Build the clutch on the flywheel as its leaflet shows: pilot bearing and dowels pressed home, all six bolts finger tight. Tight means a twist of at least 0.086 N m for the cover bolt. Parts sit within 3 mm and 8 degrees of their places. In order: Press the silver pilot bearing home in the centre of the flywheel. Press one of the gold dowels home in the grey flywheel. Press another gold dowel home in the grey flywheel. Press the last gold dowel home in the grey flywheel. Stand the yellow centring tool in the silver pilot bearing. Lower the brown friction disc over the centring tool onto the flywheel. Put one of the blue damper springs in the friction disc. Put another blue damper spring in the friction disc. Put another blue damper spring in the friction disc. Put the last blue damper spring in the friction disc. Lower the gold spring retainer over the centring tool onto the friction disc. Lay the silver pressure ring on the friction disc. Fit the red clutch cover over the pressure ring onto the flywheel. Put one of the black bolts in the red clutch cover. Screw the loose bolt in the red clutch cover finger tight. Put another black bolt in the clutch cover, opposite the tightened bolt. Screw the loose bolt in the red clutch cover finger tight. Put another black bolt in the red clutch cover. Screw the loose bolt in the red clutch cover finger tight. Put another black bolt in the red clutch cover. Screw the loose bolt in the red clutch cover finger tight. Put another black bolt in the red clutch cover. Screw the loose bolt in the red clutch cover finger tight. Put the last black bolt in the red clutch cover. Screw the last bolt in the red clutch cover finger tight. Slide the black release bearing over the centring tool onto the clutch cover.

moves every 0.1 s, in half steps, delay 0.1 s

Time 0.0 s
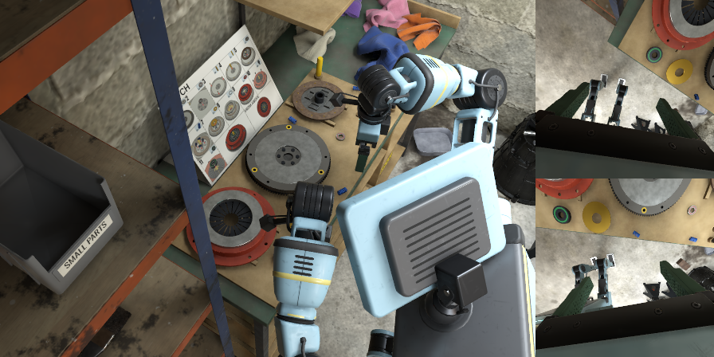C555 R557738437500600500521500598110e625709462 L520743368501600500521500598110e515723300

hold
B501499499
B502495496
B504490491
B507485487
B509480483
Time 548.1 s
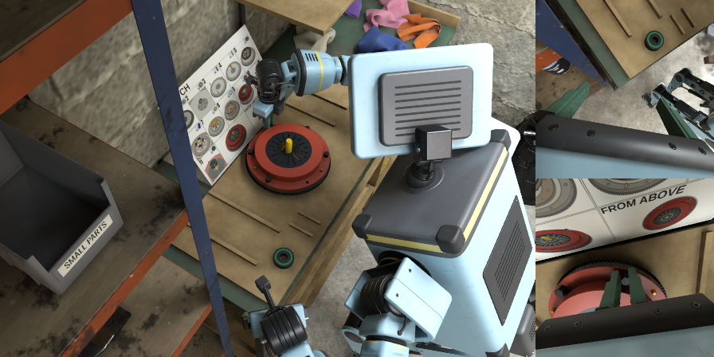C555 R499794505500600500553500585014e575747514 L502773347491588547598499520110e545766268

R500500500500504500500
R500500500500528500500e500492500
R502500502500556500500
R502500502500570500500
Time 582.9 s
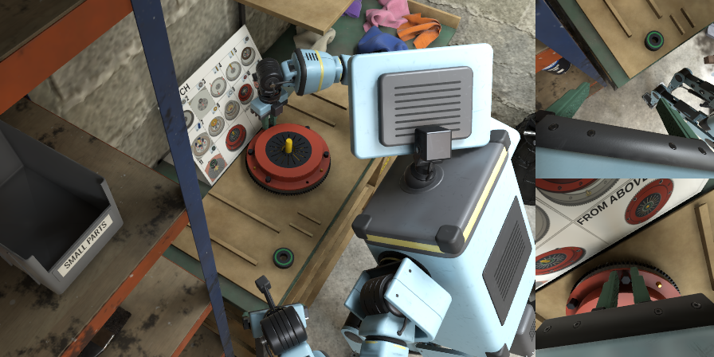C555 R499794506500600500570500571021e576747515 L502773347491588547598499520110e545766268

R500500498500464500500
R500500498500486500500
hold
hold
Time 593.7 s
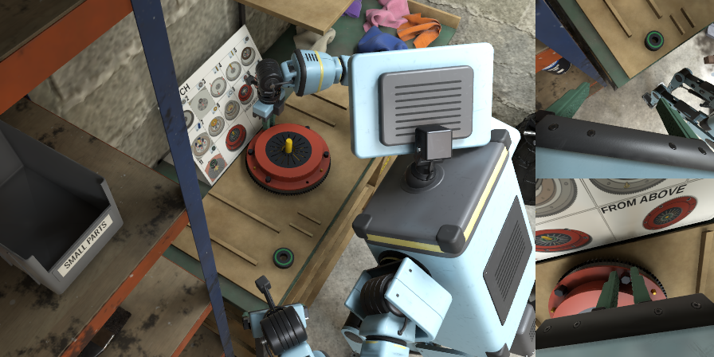C555 R499794505500600500553500585020e575747514 L502773347491588547598499520110e545766268

hold
R500500500500506500500
R500500502500530500500
R502500502500556500500
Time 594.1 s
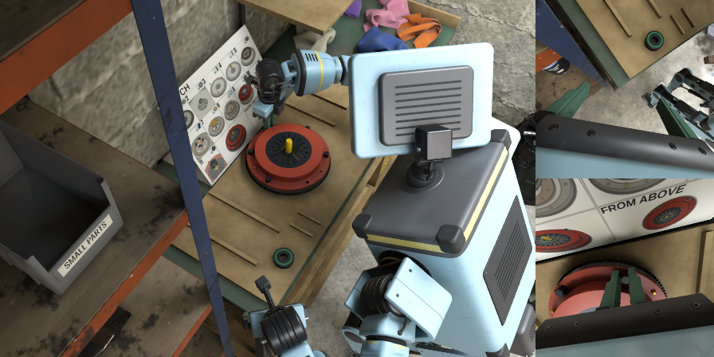C555 R499794505500600500554500584014e575747514 L502773347491588547598499520110e545766268

R502500502500570500500
R502500502500574500500e502490502
R502500502500574500500
R504500501500574500500
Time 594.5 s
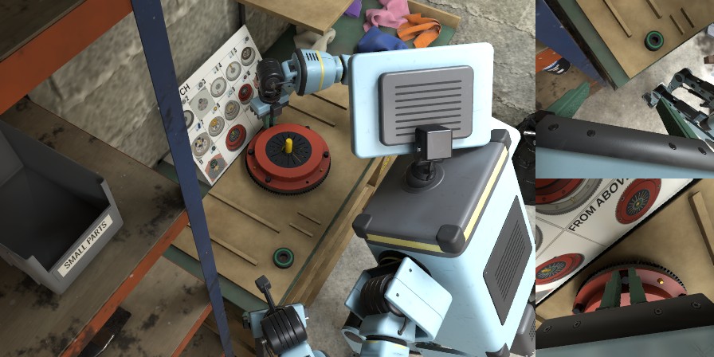C555 R499794506500600500586500551014e576746515 L502773347491588547598499520110e545766268

R504500499500570500500
R504500499500560500500
R502500500500536500500
hold
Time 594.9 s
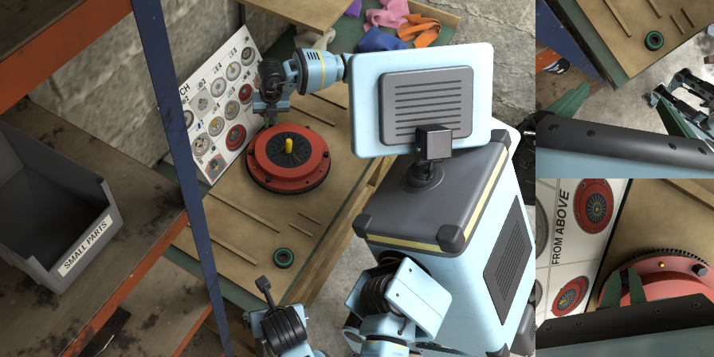C555 R500794506500600500600500502014e577745516 L502773347491588547598499520110e545766268

R500500498500502500500
hold
hold
R500500500500500500515
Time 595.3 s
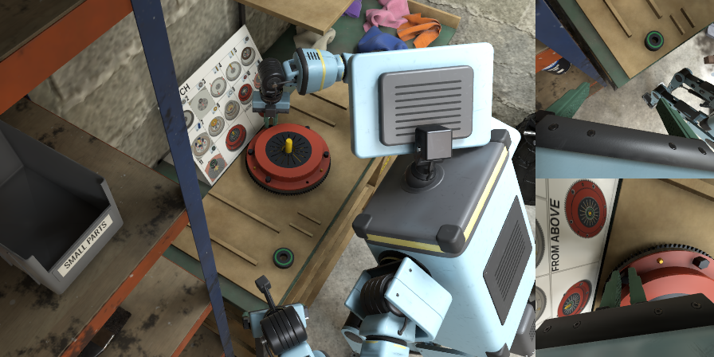C555 R500794506500600500600500497014e577745516 L502773347491588547598499520110e545766268

R500500500500500500507
R500500500
hold
R498500500500484500500
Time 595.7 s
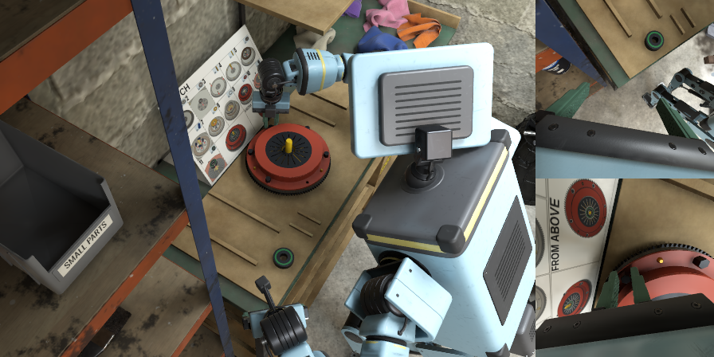C555 R500794506500600500600500496021e577745516 L502773347491588547598499520110e545766268

R498500500500456500500
R496500499500436500500
R496500499500428500500
R496500499500426500500
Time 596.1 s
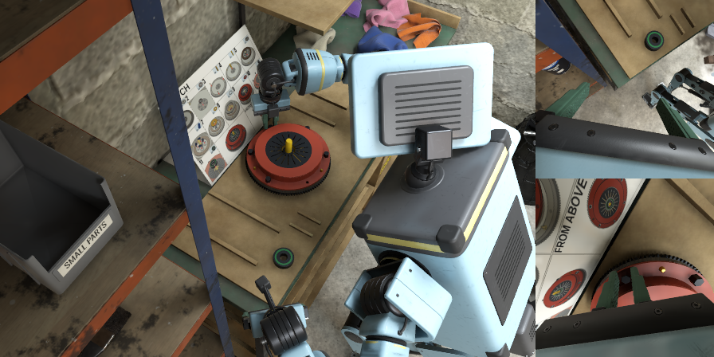C555 R500794506500600500595500530021e576746515 L502773347491588547598499520110e545766268

R498500498500424500500
R497500496500426500500
R497500496500434500500
R498500498500452500500
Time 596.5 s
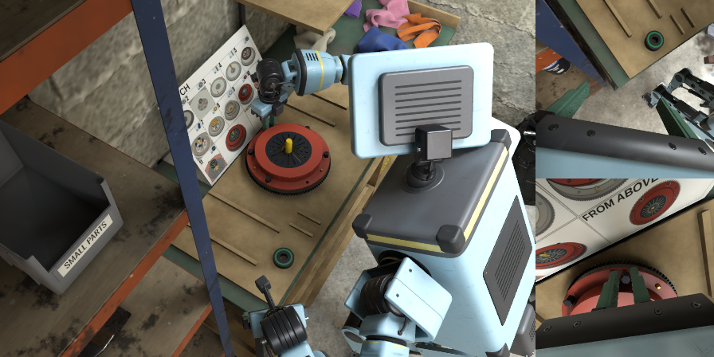C555 R499794505500600500566500575021e576746515 L502773347491588547598499520110e545766268

R498502498500476500500
hold
hold
R500500500500502500479
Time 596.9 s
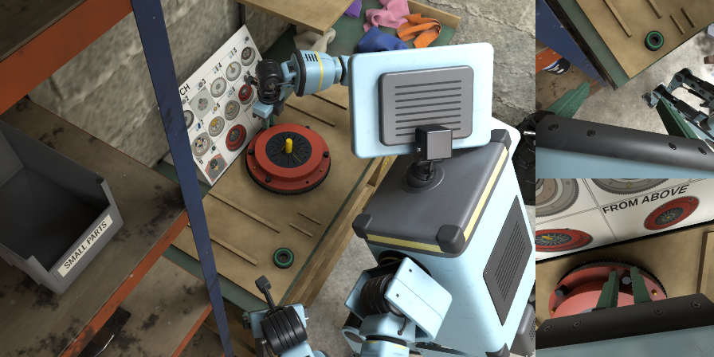C555 R499795505500600500552500585021e575747514 L502773347491588547598499520110e545766268

hold
hold
R500500498
R500500498500502500500
R500500500500516500500
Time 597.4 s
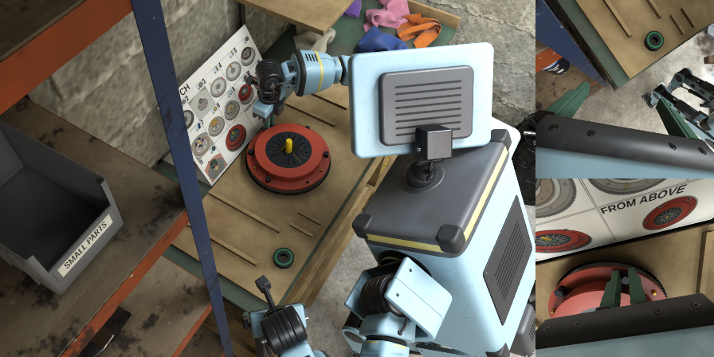C555 R499795505500600500553500585014e575747514 L502773347491588547598499520110e545766268

R500500500500530500500
R500500502500536500500
R500498502500538500500
R500498502500536500500
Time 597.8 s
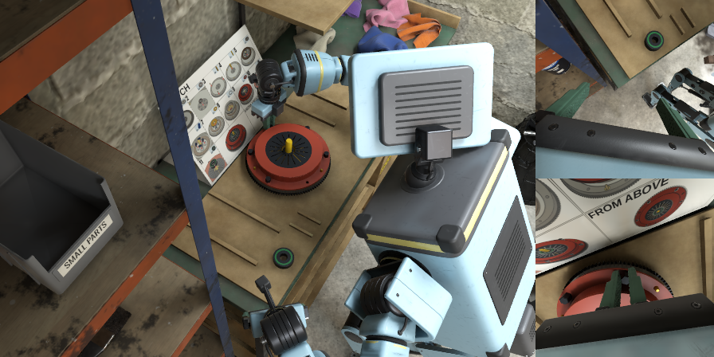C555 R499795506500600500567500574014e575747514 L502773347491588547598499520110e545766268

R502498500500532500500
R502498500500528500500
R500498500500524500500
R500498498500516500500
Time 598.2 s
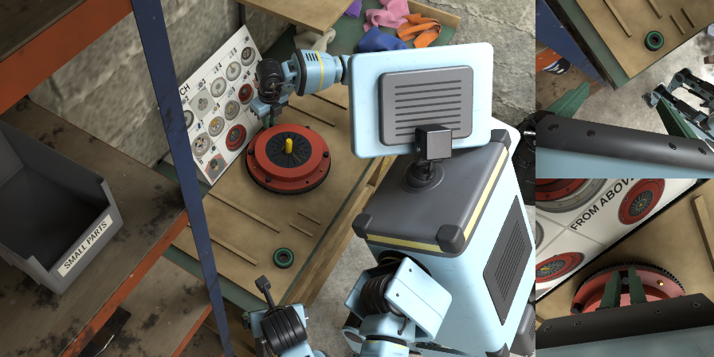C555 R499795506500600501582500557014e576747515 L502773347491588547598499520110e545766268

R500498498
hold
hold
R500498498500500500514
R500498498500500500506
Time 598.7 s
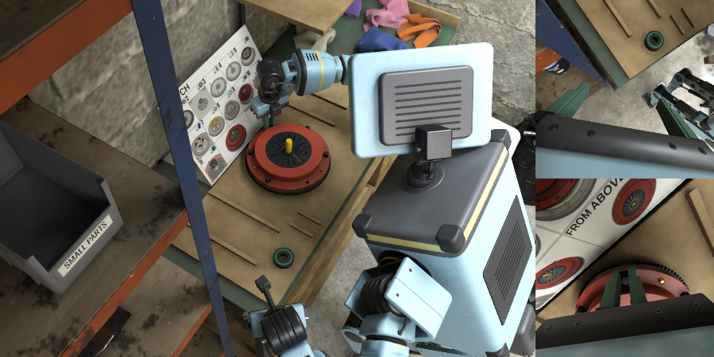C555 R499795506500600501586500552014e576747515 L502773347491588547598499520110e545766268

hold
hold
hold
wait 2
R500488500500500500505
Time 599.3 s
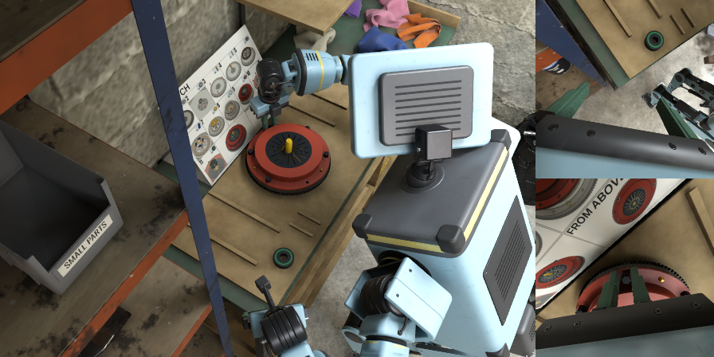C555 R499794506500600501586500552020e576747515 L502773347491588547598499520110e545766268

R502476500500500500504
R504464497
R511462492500498500500
R526474480500496500500e520480516
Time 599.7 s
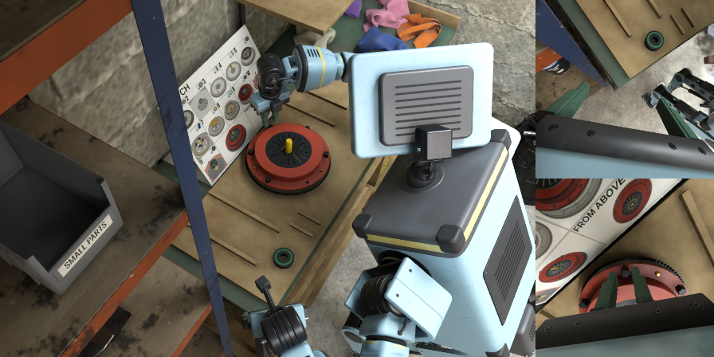C555 R500789505500600501585500552024e576744514 L502773347491588547598499520110e545766268

R546490468500494500500e535490529
R566500466500492500500e549494539
R580502471500490498500
R587502488498488498500
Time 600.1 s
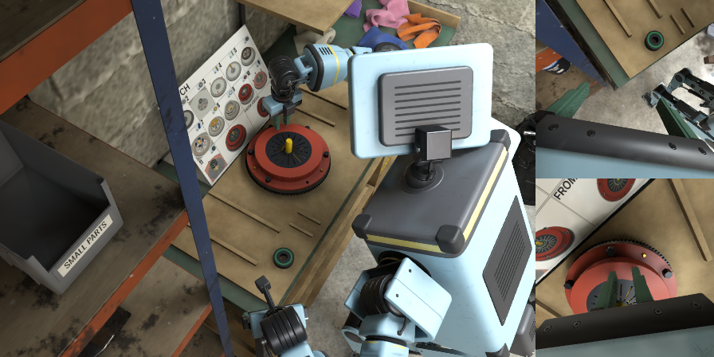C555 R511787499499600501583500556024e583742520 L502773347491588547598499520110e545766268

R589500504498488500500
R591502514500490500500
R593502515500490498500
R593500515500488498500
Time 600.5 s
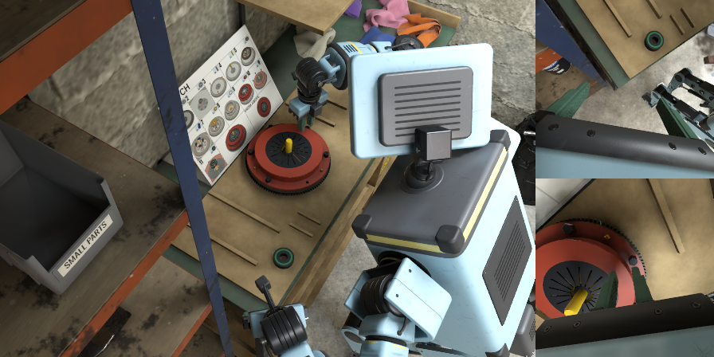C555 R530787499499600501578500563024e598743529 L502773347491588547598499520110e545766269

R592500518500488498500
R587502527500490498500
R584504538498490498500
R583504544498490498500e593508515
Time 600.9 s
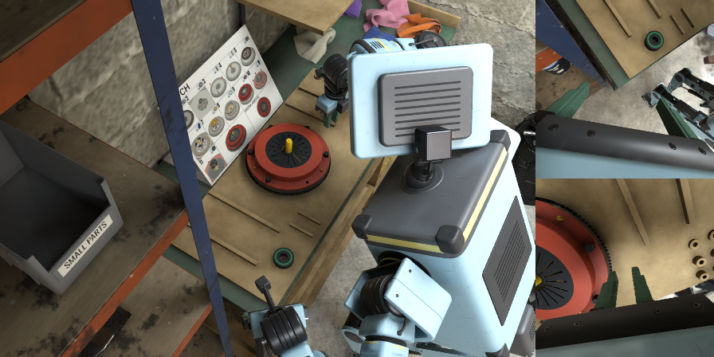C555 R549787504499600501572500569024e616745536 L502773347491588547598499520110e545766268

R583504544500490498500e596508510
R585504543500488500500e599510504
R585504543500488500500
R583502544500490500500
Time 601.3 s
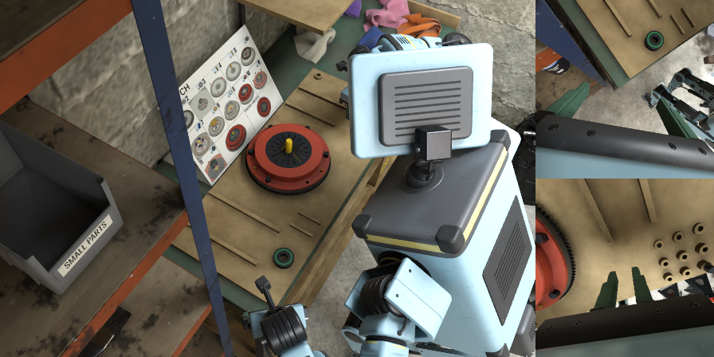C555 R567788513499600500566501575024e637747538 L502773347491588547598499520110e545766268

R580504542502490498500
R580504542502490498500
R578504543500490498500
R578504543500490500500
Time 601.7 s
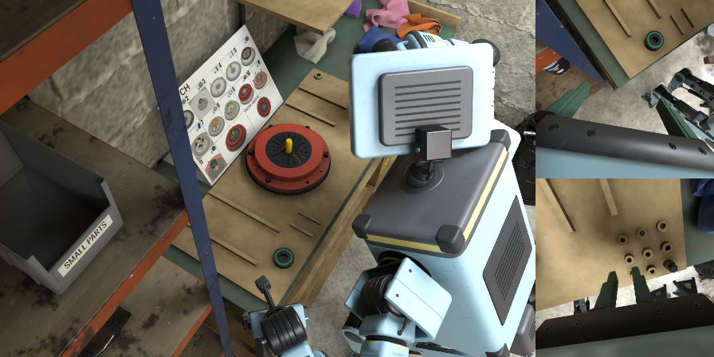C555 R585789522500600501561500580024e657750535 L502773347491588547598499520110e545766268

R576504541500488500500
R567504537500490498500
R556506531500494498500
R537512523500496500500
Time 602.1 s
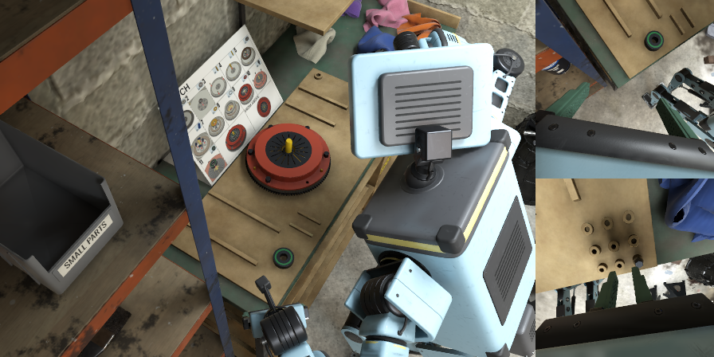C555 R600790530500600500554500584024e674753528 L502773347491588547598499520110e545766268

R524520517
R513524512
R506522507e505510497
R502514502
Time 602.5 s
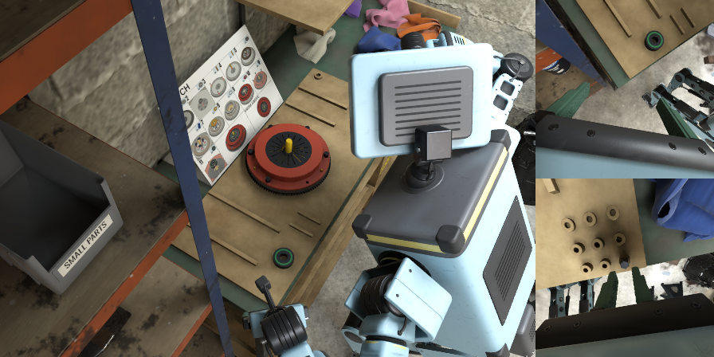C555 R605794533500600500553500585024e680755524 L502773347491588547598499520110e545766268

R500506500
hold
R500500500
R500502500
R500510500
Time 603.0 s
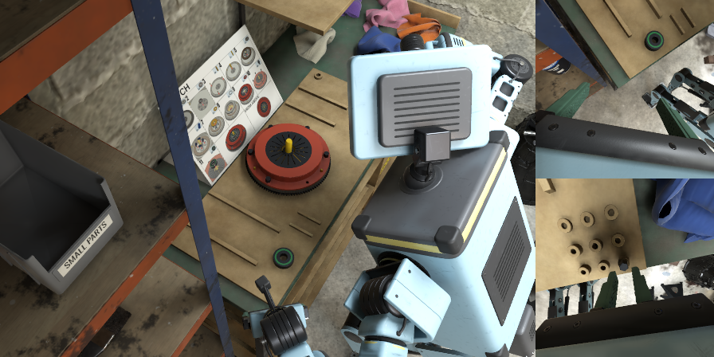C555 R605795534500600500553500585024e680756524 L502773347491588547598499520110e544767269

R500518500
R500522500
R500522500
R500514500
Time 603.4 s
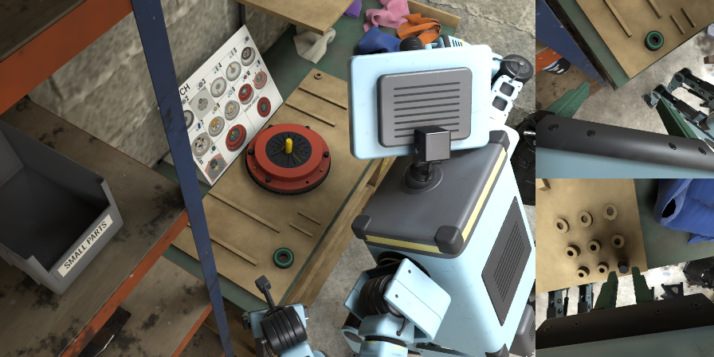C555 R605798534500600500553500585024e680756524 L502773347491588547598499520110e545767269

hold
hold
R500500500500498500476
hold
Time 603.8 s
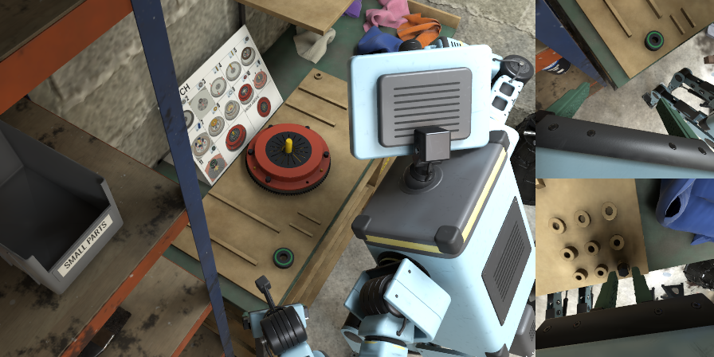C555 R605800534500600500553500585024e681756524 L502773347491588547598499520110e545767269

hold
hold
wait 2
R500488500
R500474498
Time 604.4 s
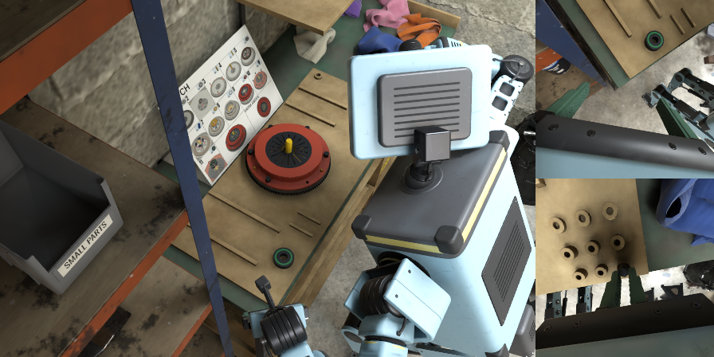C555 R605800534500600500553500585014e681756524 L502773347491588547598499520110e545767269

R495466495
R487466488
R478468472
R466470456
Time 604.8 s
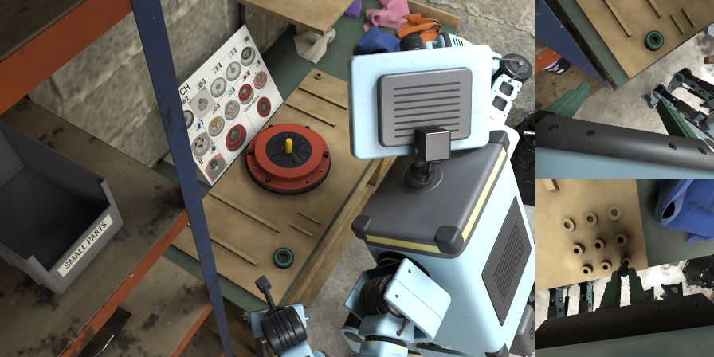C555 R604794532500600500553500585014e679755525 L502773347491588547598499520110e545767269

R457472440
R447472432e437480530
R442480428e427474532 Le505494497
R437490425e418474528
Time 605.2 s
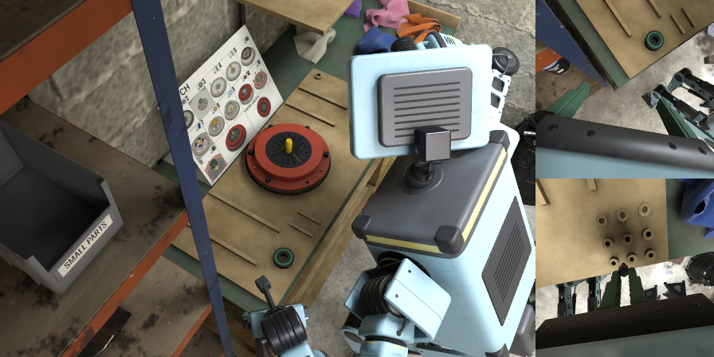C555 R595788521500600500553500585014e668753531 L502773347491588547598499520110e545766269

R437496423
R439496423
R439496425
R437498425
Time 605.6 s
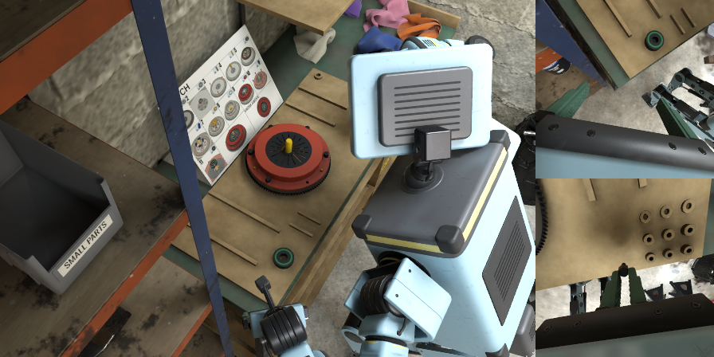C555 R581786505500600500553500585014e650748536 L502773347491588547598499520110e545766269

R435498426e394472500
R435498426
R438496427
R435496426
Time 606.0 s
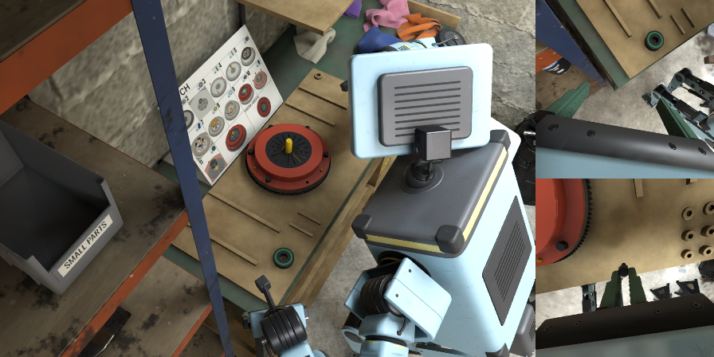C555 R566785487500600500553500585014e621742536 L502773347491588547598499520110e545766268

R436496428
R434496428e402480463
R432498429e405482457
R432500430e410484451
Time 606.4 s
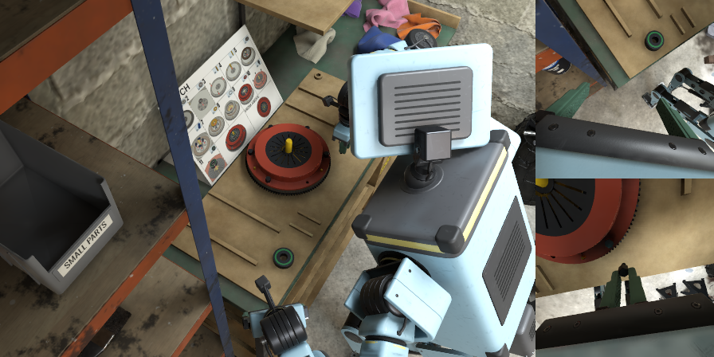C555 R553785473500600500553500585014e604739531 L502773347491588546598499520110e545766269

R433500432
R438500437
R450502447
R458504458
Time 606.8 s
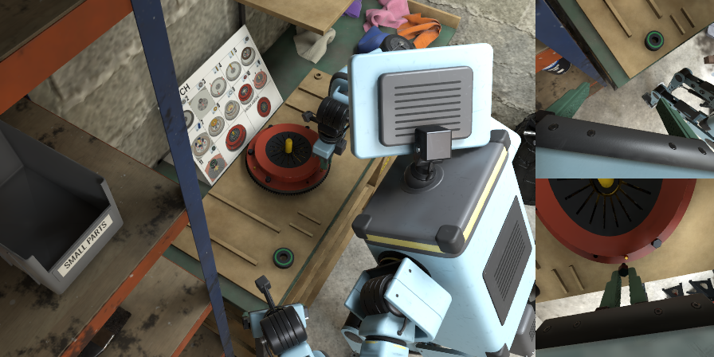C555 R539785459500600500553500585014e585736521 L502773347491588547598499520110e545766268

R468510472
R474516485
R478518494
R483518497
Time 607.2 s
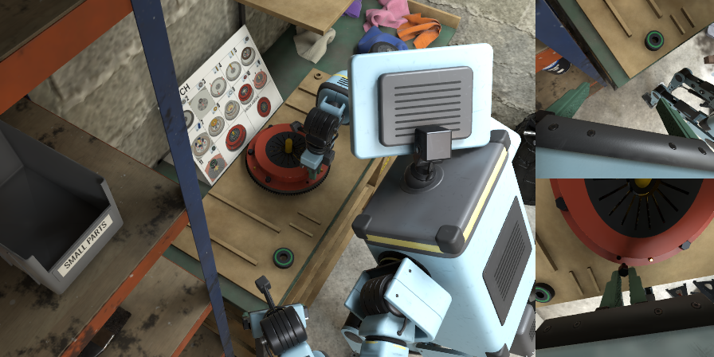C555 R531787452500600500553500585014e578737514 L502773347491588547598499520110e545766268

R490512500
hold
hold
hold
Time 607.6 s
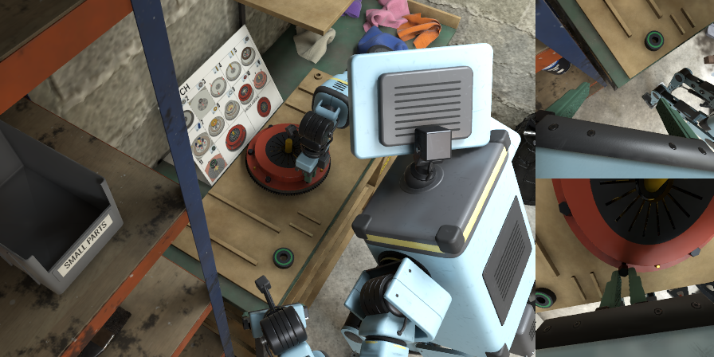C555 R529789452500600500553500585014e576739514 L502773347491588547598499520110e545766268

R502500500
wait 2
R502502500
R502504500
R500506500
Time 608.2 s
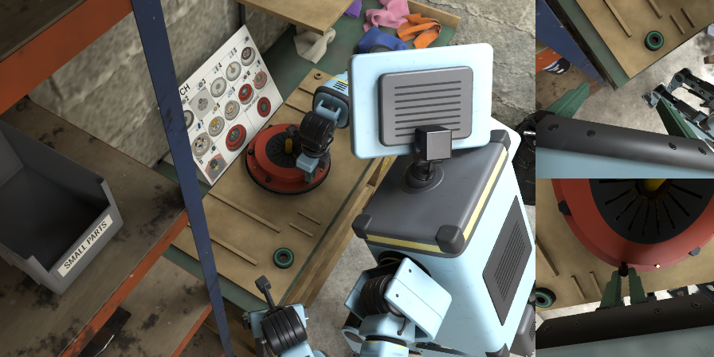C555 R529789452500600500553500585014e576739514 L502773347491588547598499520110e545766268

R500508500
R500508500
R500506502
R500506502
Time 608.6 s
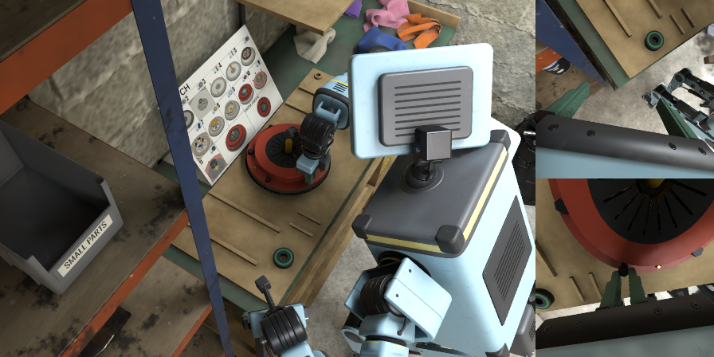C555 R530791452500600500553500585014e576740514 L502773347491588547598499520110e545766268

R500506500
R500506500
hold
hold
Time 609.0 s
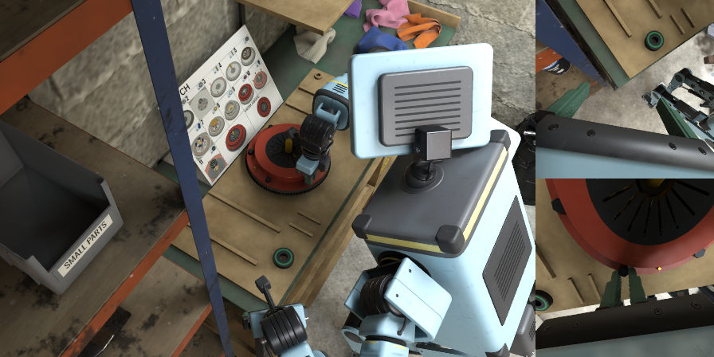C555 R530792452500600500553500585014e576741514 L502773347491588547598499520110e545766268

hold
R500502500
R500504500e500496498
R500506500e500496498
R500506500
